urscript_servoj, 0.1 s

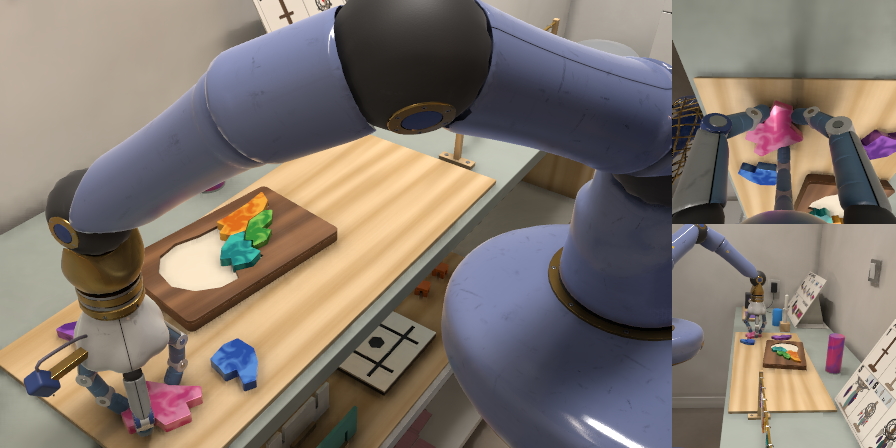R joints -72 59 -43 91 49 51 39, 436 352 27, 0 0 -100, 87 -49 0, 45, tips 0 -27 147, 15 9 147, -41 24 147. Torso joints 530. Base. Camera -29 638 640, 47 -65 -60, -81 -59 0
servoj([-1.2517, 1.0213, -0.7543, 1.5855, 0.8542, 0.8898, 0.6883])
rq_move(174)
set_thumb([0.000, -0.027, 0.147])
set_index([0.015, 0.009, 0.147])
set_middle([-0.041, 0.024, 0.147])
set_torso([0.530])
set_base([0.000, 0.000, 0.0000])

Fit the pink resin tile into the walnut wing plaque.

servoj([-1.2649, 0.9780, -0.7783, 1.5934, 0.8235, 0.9214, 0.7032])
rq_move(201)
set_thumb([0.000, -0.022, 0.145])
set_index([0.008, 0.004, 0.143])
set_middle([-0.036, 0.020, 0.147])
set_base([0.000, 0.000, 0.0001])
